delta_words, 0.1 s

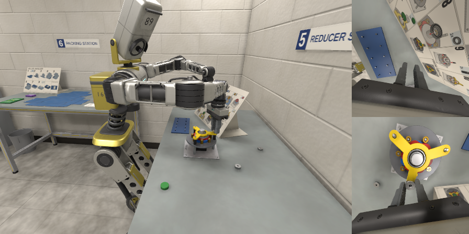R 194 368 740, 0 100 0, -35 0 94, 25. L 190 337 1014, 0 100 0, 88 0 -48, 18. Base. Camera 485, 0 38 93, 100 -1 0

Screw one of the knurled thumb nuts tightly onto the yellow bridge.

R ccw 3 close 15 L right 0 B500500500
